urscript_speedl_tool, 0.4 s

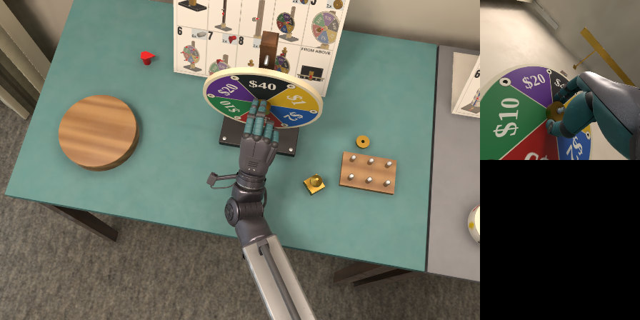R 38 895 415, 21 -4 98, 2 -100 -4, 42, tips 15 13 122, 24 69 123, 7 70 123, -8 29 65, -17 31 57. Base. Camera 1131, 0 95 32, 100 0 0

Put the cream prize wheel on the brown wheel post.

speedl(in_tool([0.000, 0.000, 0.000, 0.00, 0.00, 0.00]), a=5)
rq_move(99)
set_thumb([0.000, -0.003, 0.000])
set_index([0.001, 0.014, 0.000])
set_middle([-0.002, 0.013, 0.000])
set_ring([-0.001, 0.006, 0.026])
set_little([-0.003, 0.004, 0.032])
set_base([0.000, 0.000, 0.000])
